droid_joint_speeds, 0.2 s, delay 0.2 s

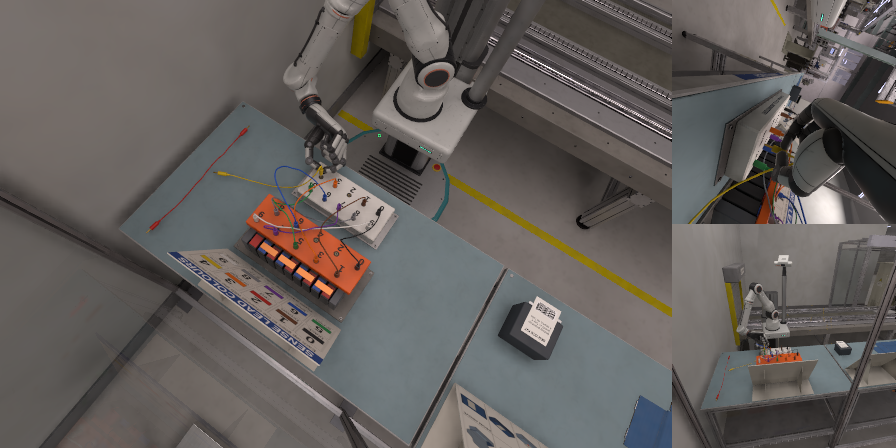R joints 55 27 130 -84 -100 -28, 473 -125 92, 91 29 -31, -32 95 -4, 0, tips 26 52 155, 27 78 157, 9 65 89, -15 62 79, -31 60 72. Torso joints 525. Base. Camera 943 160 1113, -32 -14 -94, -53 85 5

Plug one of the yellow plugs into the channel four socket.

[0.00, 0.06, -0.01, -0.01, 0.03, -0.06, 1.00, 0.000, 0.000, 0.000, 0.000, 0.000, 0.000, 0.000, 0.000, 0.000, 0.000, 0.000, 0.000, 0.000, 0.000, 0.000, 0.000, 0.000, 0.000, 0.00]
